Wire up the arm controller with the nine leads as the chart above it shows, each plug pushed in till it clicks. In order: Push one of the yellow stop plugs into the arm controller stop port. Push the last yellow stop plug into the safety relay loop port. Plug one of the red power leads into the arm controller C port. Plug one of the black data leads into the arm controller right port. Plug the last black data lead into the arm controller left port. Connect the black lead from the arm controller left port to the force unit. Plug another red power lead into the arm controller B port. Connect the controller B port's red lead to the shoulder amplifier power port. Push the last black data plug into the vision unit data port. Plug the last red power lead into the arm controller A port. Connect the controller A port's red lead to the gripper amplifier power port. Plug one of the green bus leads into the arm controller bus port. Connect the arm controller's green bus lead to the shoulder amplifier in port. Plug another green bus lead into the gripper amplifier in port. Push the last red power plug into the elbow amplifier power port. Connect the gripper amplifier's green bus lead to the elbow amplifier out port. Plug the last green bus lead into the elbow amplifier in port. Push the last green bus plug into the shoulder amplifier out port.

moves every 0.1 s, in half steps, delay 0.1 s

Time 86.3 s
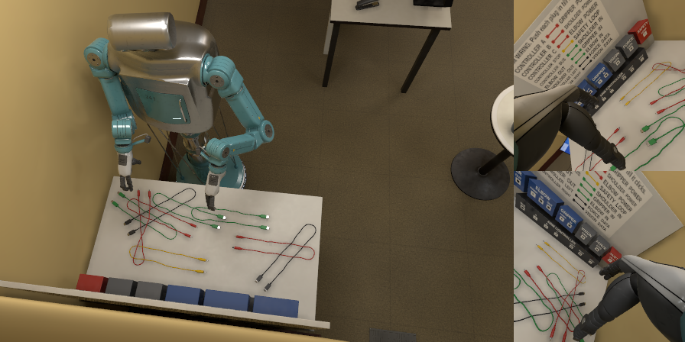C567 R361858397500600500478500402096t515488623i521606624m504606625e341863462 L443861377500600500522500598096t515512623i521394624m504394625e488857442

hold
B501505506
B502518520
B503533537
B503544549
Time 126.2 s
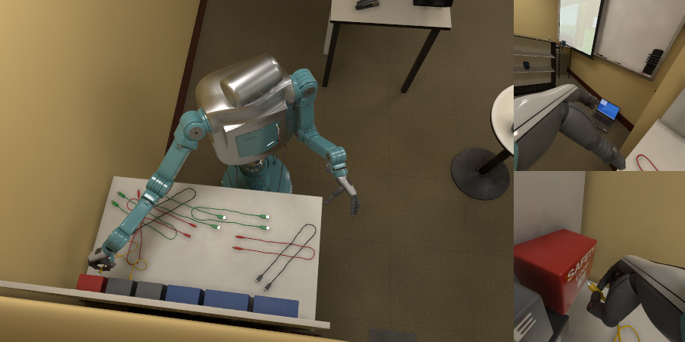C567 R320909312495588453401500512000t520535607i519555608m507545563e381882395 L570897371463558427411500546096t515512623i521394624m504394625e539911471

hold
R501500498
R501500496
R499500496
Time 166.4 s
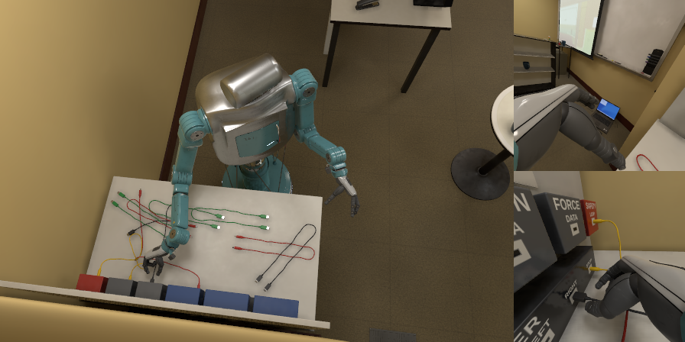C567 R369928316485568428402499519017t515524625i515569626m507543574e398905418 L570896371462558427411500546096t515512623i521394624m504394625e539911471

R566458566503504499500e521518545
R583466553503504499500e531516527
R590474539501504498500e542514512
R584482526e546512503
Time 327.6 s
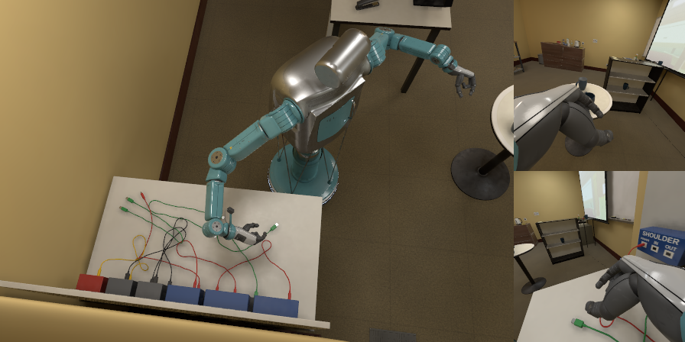C567 R486906350553571547567500425018t515524624i516570625m507543574e450869415 L721887500517564425402500478017t515475624i515431625m506457574e635878576

R515580513e512528508
R515568513e511526510
R513550513
R511536510
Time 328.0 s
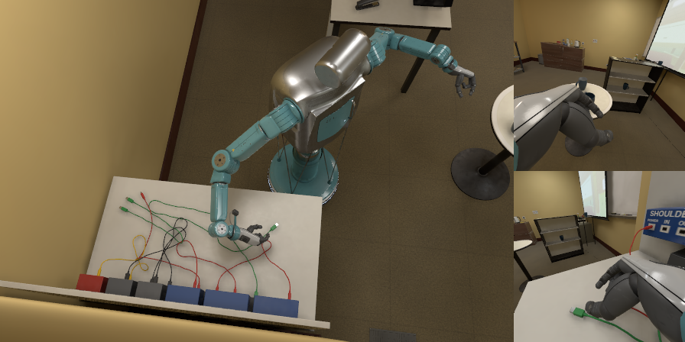C567 R489922353553570547566500425018t515524624i516570625m507543574e452874416 L721887500517564425402500478017t515475624i515431625m506457574e635878576

R507518504
hold
R500500500
hold
R501500503
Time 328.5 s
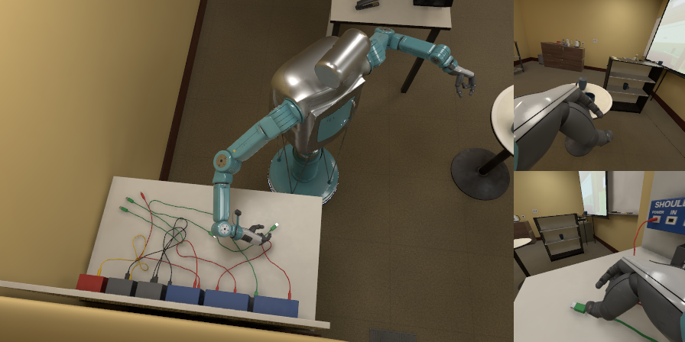C567 R491925354553571547566500425018t515524624i516570625m507543574e453875417 L721887500517564425402500478017t515475624i515431625m506457574e635878576

R515504513500502500500
R529510527
R534524530500502500500
R531538527
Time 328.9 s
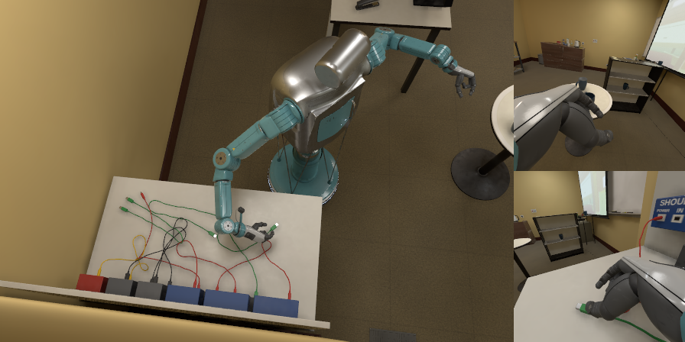C567 R496928359554571546565500424018t515524624i516570625m507543574e452878422 L721887501517564425402500478017t515475624i515431625m506457574e635878576

R521546518500502500500
R510548508
R501542503
R499536502
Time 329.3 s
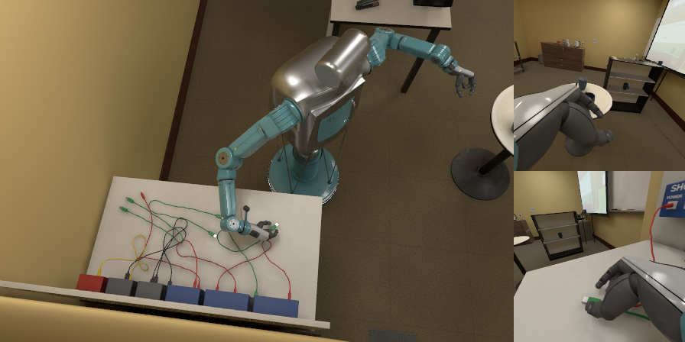C567 R498937361554571546564500424018t515524624i516570625m507543574e455882423 L721887500517564425402500478017t515475624i515431625m506457574e635878576

R500528500
R501522498
R500512500
Rt499501500i500499500
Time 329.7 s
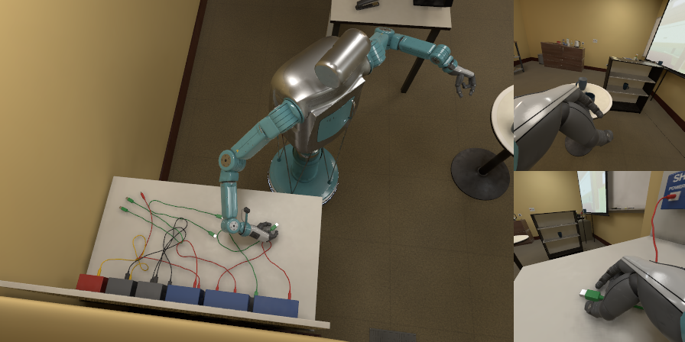C567 R499941361554571546565500424017t517524624i516569625m507543574e457884422 L721887501517564425402500478017t515475624i515431625m506457574e635878576

Rt500511498i501490498m500500498
Rt500521495i502481495m500500497
Rt501530490i503472490m500500497
Rt501528489i503475489m500500497
Rt502527488i505475488m500500497
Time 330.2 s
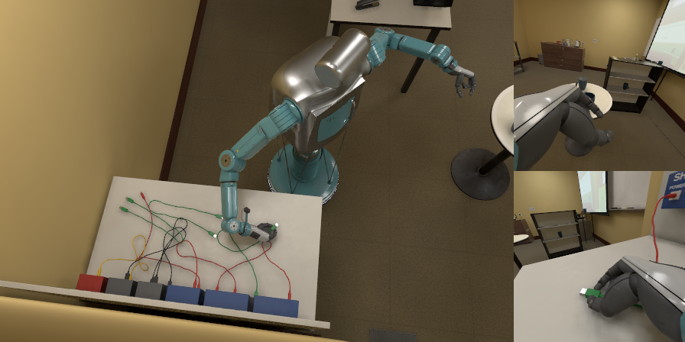C567 R499942361554571546565500424002t517534622i516559623m507543571e457884422 L721887501517564425402500478017t515475624i515431625m506457574e635878576

Rt502527488i505474488m500500497
Ri503473487m500500497
Rm500500497
Rt502527487m500500497
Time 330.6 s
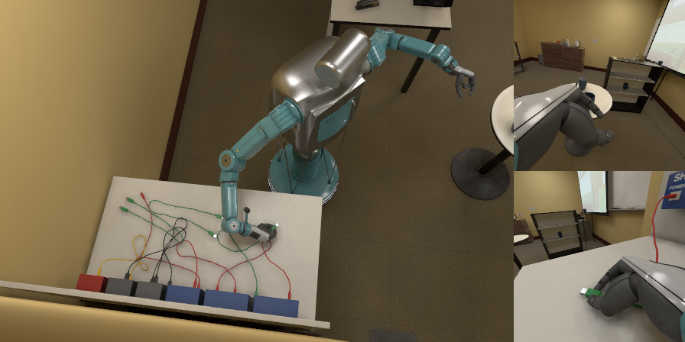C567 R499942361554571546565500424001t518535623i517559623m507543568e457884422 L722887501517564425402500478017t515475624i515431625m506457574e635878576

hold
Rm500500497
hold
R499500502
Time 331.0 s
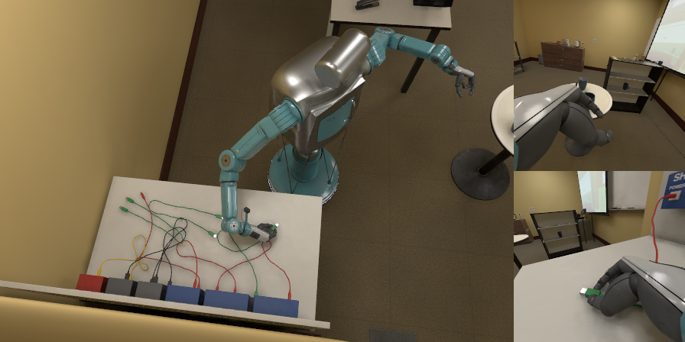C567 R498942361554571546564500424001t518535622i517560623m507543564e457884422 L721887501517564425402500478017t515475624i515431625m506457574e635878576

R500478500500502500500m500501499
R500454500500506500500t501524489i504475488
R501446496500522500500t500517494i502481493m500501499e468476540
R501450492500540500500t499510497i501488496m500501499e468480559
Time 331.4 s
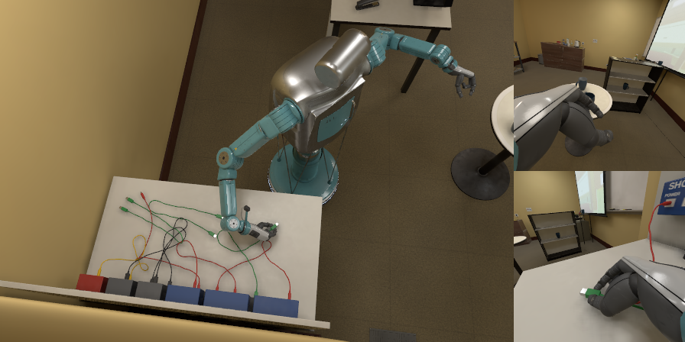C567 R499934361557571541559500419002t517535622i516560624m507544563e453881427 L721886500517564425402500478017t515475624i515431625m506457574e635878576

R503456486500550500500t500510497e473484567
R503460484500552500500t500510497i502489496
R504464480498552499500t501512496i502488496
R503468478497552501500t501516494i503485494m500500501
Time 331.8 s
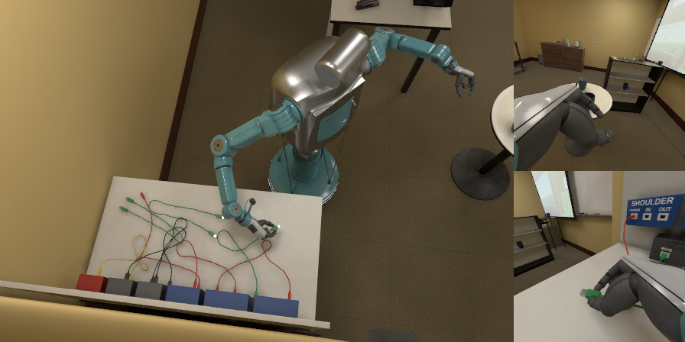C567 R500926356568572517525500403004t516534623i516560624m507545562e447878440 L721887500517564425402500478017t515475624i515431625m506457574e635878576

R505470479500552500500t501512496i502488496
R509470480500552500500t501515495i502485494e490486530
R511468479500552500500t502519493i503481492e510518533
R510466478498552499500t502522491i504478490
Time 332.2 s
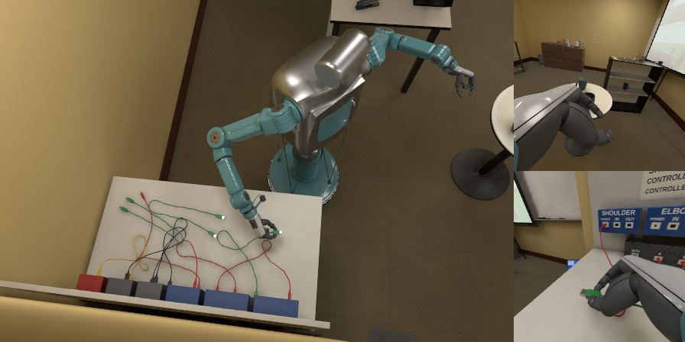C567 R501919351569572491487500401003t516534623i516560624m507545563e446876446 L721887500517564425402500478017t515475624i515431625m506457574e635878576

R506468477498548499500t503525489i505475488
R506474477500544500500t503528487i504472486
R504480480500534500500
R503484486500524500500t504529486i505471485
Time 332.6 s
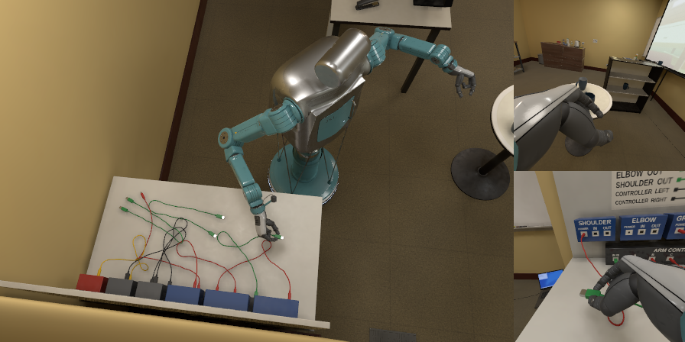C567 R503913345563572470457500410002t516535623i517559624m507545563e457890450 L722887500517564425403500478017t515475624i515431625m506457574e635878576

R501492492500512500500t504527488i504473487
Rt503520493i503480492m500500499
Rt502513496i502487496
R500500500t502511497i501488496
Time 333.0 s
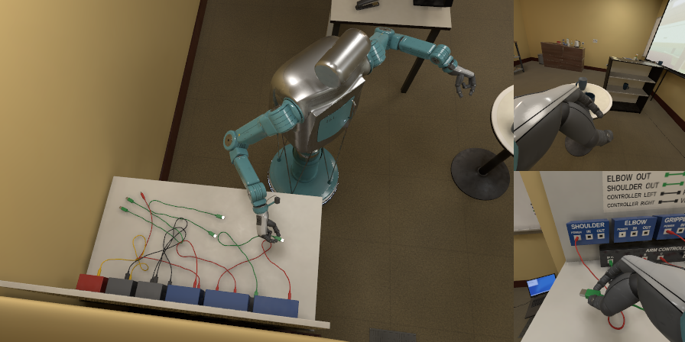C567 R503912344561572467452500412003t516535623i518560624m507545562e460893449 L721886500517564425402500478017t515475624i515431625m506457574e635878576

hold
Rt502512496
Rt502514496i502486496m500500501 B505495500
B512488500
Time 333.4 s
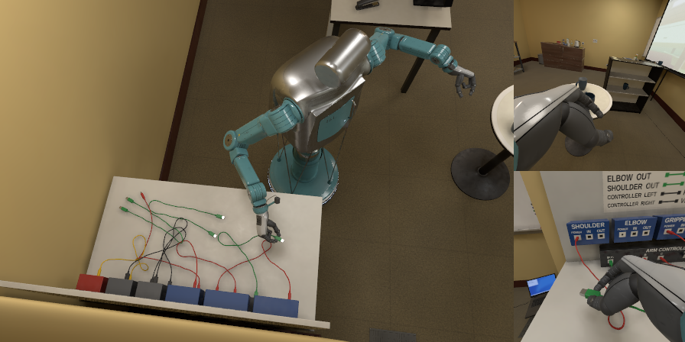C567 R503912344561572466453499412003t517534623i516560624m507545562e460892448 L721887500517564425402500478017t515475624i515431625m506457574e635878575

B516484500
B512488500
hold
hold
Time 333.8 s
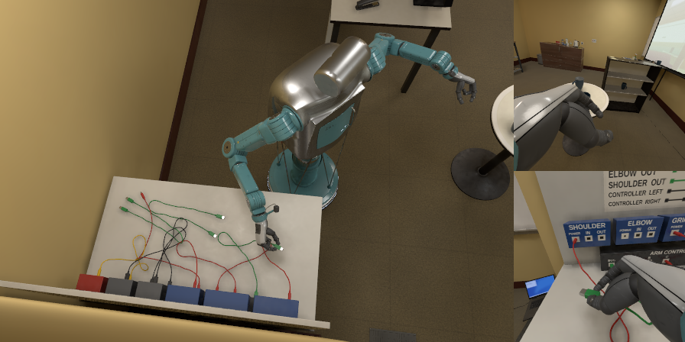C567 R502913335561572467453500412003t518534624i516560625m507545563e459892441 L720886492517565426402500478017t515475624i515431625m506457574e634878568

hold
hold
hold
hold
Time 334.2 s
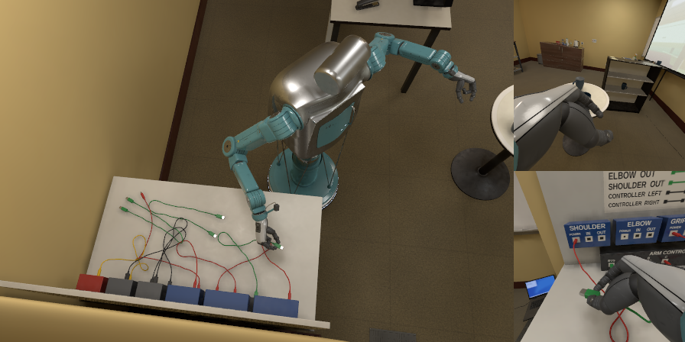C567 R502912336561572467453500412003t518534624i516560625m507545563e459892442 L720886493517564425402500478017t515475624i515431625m506457574e634878568

Rt500514495i503485494
hold
hold
hold
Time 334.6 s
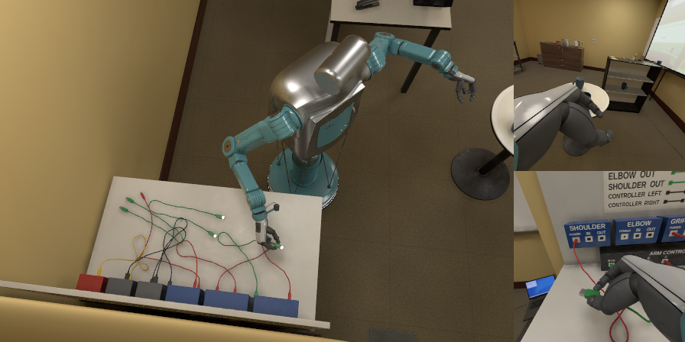C567 R502912337561572467453500412003t517534624i517559625m507545563e459892442 L720887493517564425402500478017t515475624i515431625m506457574e634878568

hold
R502494488500510500500
R505488472500522500500
R510480459500534500500
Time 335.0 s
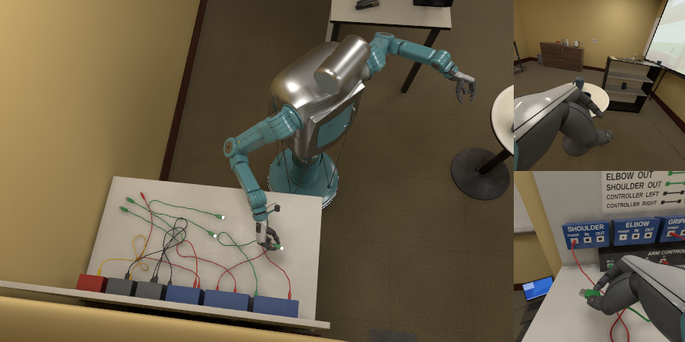C567 R502911334559572462446500416003t517534624i517559625m507545563e463896439 L720886493517564425402500478017t515475624i515431625m506457574e634878568

R510478451502544501500
R509476448502550501500t501518494i502483493
R509476448501552503500t502521492i503480491
R509478448499552502500t502524490i503476489e580520419
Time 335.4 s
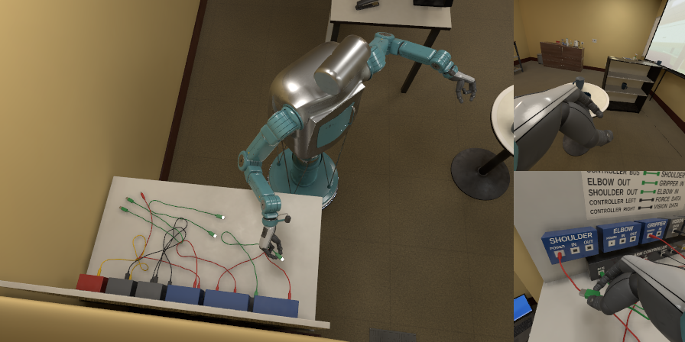C567 R503906322542572445421500439003t517534624i518559625m507545563e479905425 L720887493517564425403500478017t515475624i515431625m506457574e634878568

R510480446500552500500t503527488i504473487e579508417
R508484446502552501500t503526489i500475488e580498417
R506486443502552501500t505527488i502474487e580486417
R505490441500552500500t505530486i505471485
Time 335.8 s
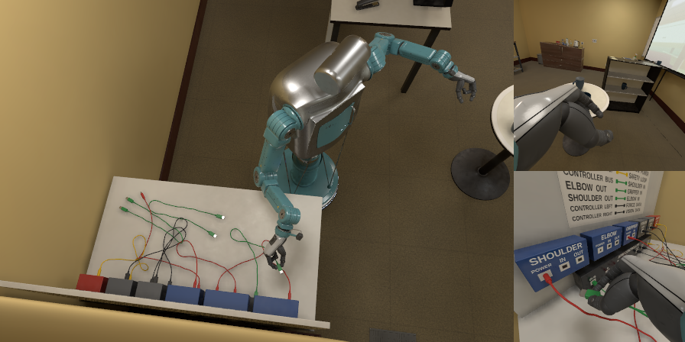C567 R504902310518573434404500474002t516535624i517559625m507545563e496904408 L721886493517564425402500478017t515475624i515431625m506457574e634878568

R501492439500550500500t505527488i504474487
R500494443502546501500t505530486i505471485
R499494447501538503500t505532485i506470484
R499496453499524502500i506470484
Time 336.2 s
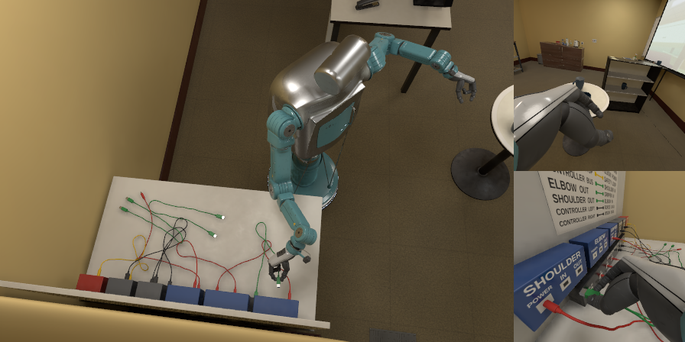C567 R503901298495573432400500507002t518535624i516559624m507545563e511896392 L721887493517564425402500478017t515475624i515431625m506457574e634878568

R496498461500512500500
R495500477t502531485
Rt501525489i505475488m500500499
Rt500518493i503482493
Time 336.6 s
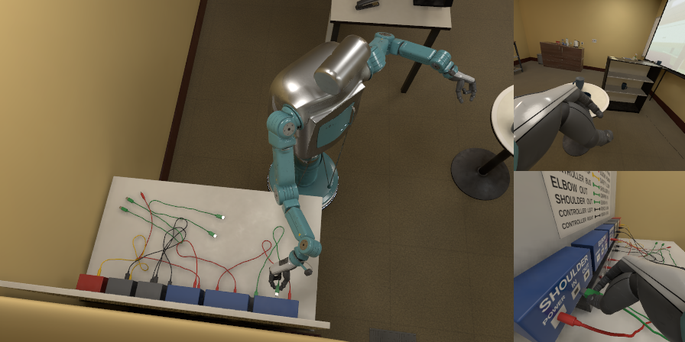C567 R503901292491573433401500513002t519535624i516559624m507545563e514892387 L720887493517564425402500478017t515475624i515431625m506457574e634878568

Rt499513495i502487495
hold
hold
hold
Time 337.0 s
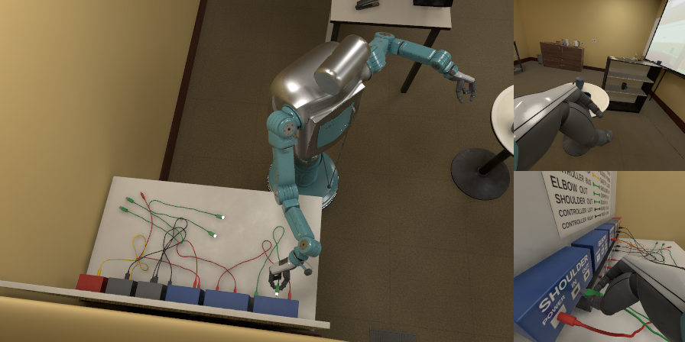C567 R503901292492573433401500512003t517534624i516559625m507545562e514892387 L721887493517564425402500478017t515475624i515431625m506457574e634878568

hold
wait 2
R501502496500498506500
R501504490500498513500
R501504485501498511500
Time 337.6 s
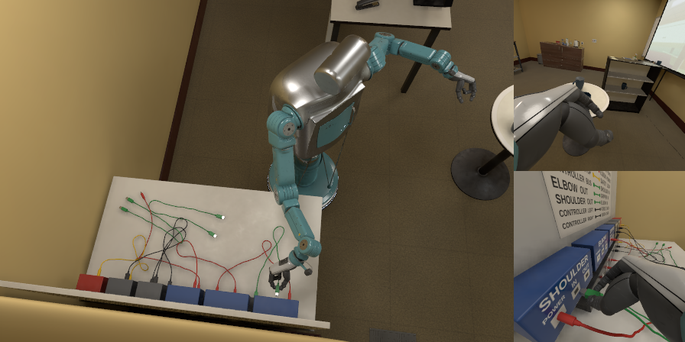C567 R503901292490573433401497512003t517534623i516560625m507545562e513892387 L720887493517564425402500478017t515475624i515431625m506457574e634878568

R499502483
R498500487500502500500
R501498492
R502500494
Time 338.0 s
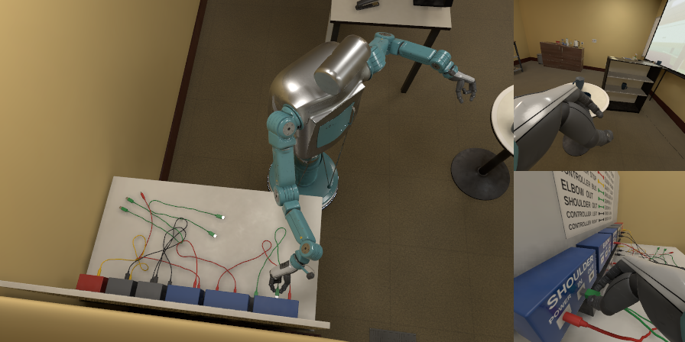C567 R502901289487573433401494512003t517534623i516560625m507545562e514890385 L720887493517564425402500478017t515475624i515431625m506457574e634878568

Rt501515495i503484494m500500501
Rt501519493i504480492
Rt501522492i504477490
R501500498t502525490i504474488
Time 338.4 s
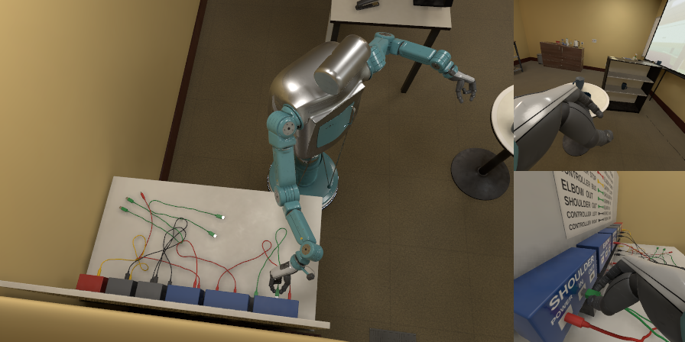C567 R502901289487573433401494513003t517535623i517560625m507545563e514890385 L720887493517564425402500478017t515475624i515431625m506457574e634878568

Rt502527488i503471485
Rt503530485i503468482
Ri505468483
hold
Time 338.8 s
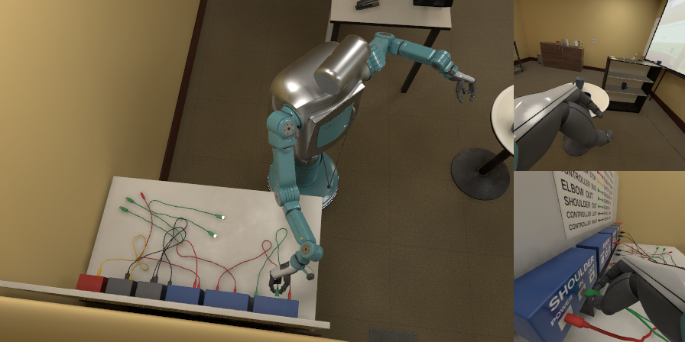C567 R503901288487573433401494512002t517535623i516559624m507545563e514890385 L721887493517564425402500478017t515475624i515431625m506457574e634878568

Rt503526488i506472486m500500499
R500500494500506500500t502519493i504479491m500501498
R501500490500510500500t501514495i503484494
R503500486500508500500t501518494i503481492m499500500
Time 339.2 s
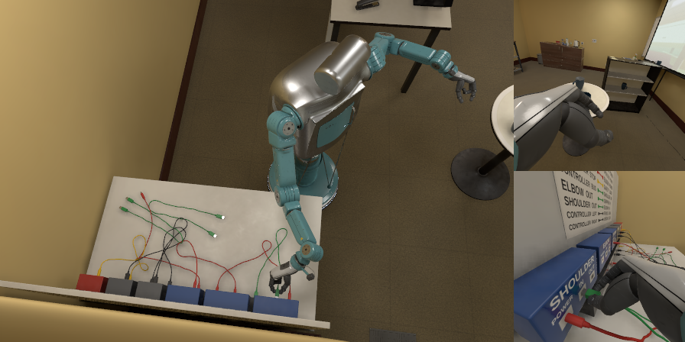C567 R503901288485573433401494515003t517535623i517560625m507546561e516888383 L720887493517564425402500478017t515475624i515431625m506457574e634878568

R503500486t502521492i503477490
R501500485t503525490i505474488
R499500483t504528488i506471486m500500501
R498500480t505531485i507469483
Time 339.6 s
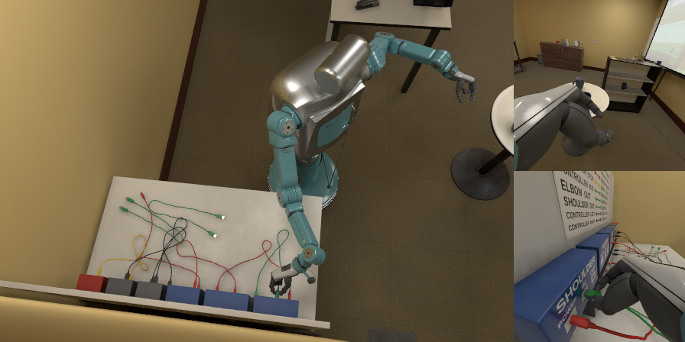C567 R503901287483573434402494518002t515535623i516560624m506545562e517886382 L720887493517564425402500478017t515475624i515431625m506457574e634878568

R499500478497500501500
R497500476t504531485i506469484
R499500477
hold
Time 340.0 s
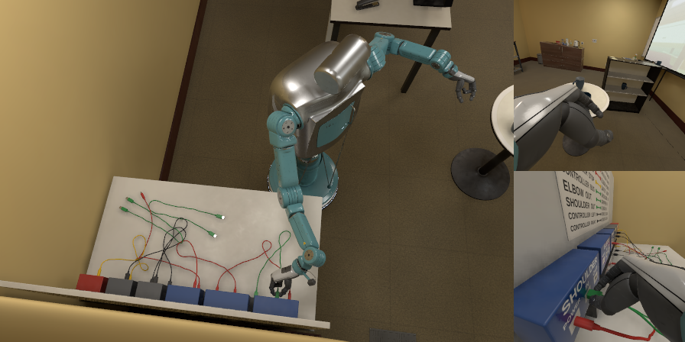C567 R502901285483573434402494519001t513537623i516561625m506545562e517885380 L721887493517564425402500478017t515475624i515431625m506457574e634878568

R501500485
R500504494
R497506501
R499506504500498500500
